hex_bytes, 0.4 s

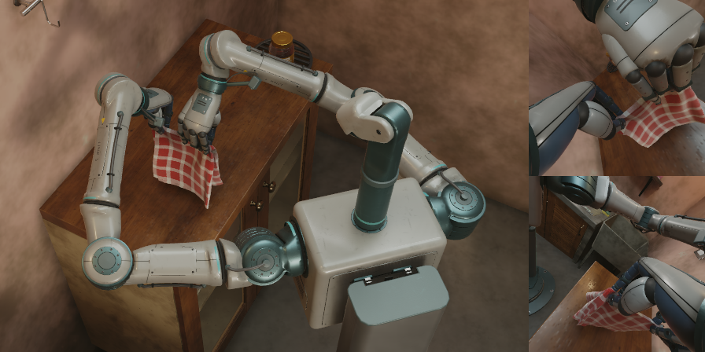R -112 1256 1060, 0 100 0, -46 0 -89, 0, tips 15 41 122, 21 57 122, 4 52 125, -13 49 120, -28 65 107. L -214 1256 1115, 0 100 0, -46 0 -89, 0, tips 16 -42 122, 21 -56 121, 4 -53 123, -13 -48 119, -28 -50 106. Camera 2358, 1 79 61, 100 -1 0

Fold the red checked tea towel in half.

8017CA855800800800FFF8008008008008008008008008008008008008008008008047C7860800800800FFF800800800800800800800800800800800800800800800
